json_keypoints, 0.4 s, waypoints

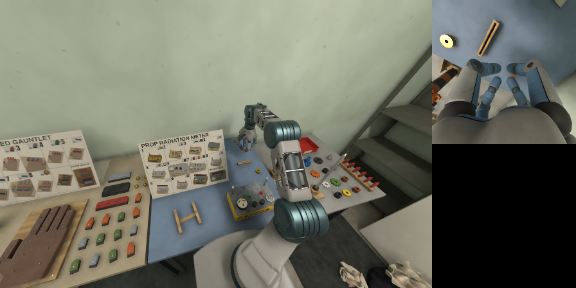R 621 -213 76, -1 1 -100, 98 -19 -1, 24, tips 0 -21 158, 21 0 157, 0 22 157, -21 0 157. Base. Camera 21 142 724, 71 -19 -68, -25 -97 0
{"arm": {"points": [622.2, -214.2, 196.5, 599.2, -209.2, 76.8, 642.2, -217.5, 76.2], "thumb": [0.0, -21.2, 157.5], "index": [21.0, 0.0, 157.4], "middle": [0.0, 21.5, 157.1], "ring": [-21.2, 0.0, 157.5]}, "base": [0.0, 0.0, 0.000]}

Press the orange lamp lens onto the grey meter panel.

{"arm": {"points": [661.4, -228.7, 185.9, 640.1, -224.7, 65.9, 683.5, -232.3, 66.0], "thumb": [0.0, -20.6, 157.1], "index": [21.0, 0.0, 157.0], "middle": [0.0, 21.6, 157.0], "ring": [-20.6, 0.0, 157.8]}}
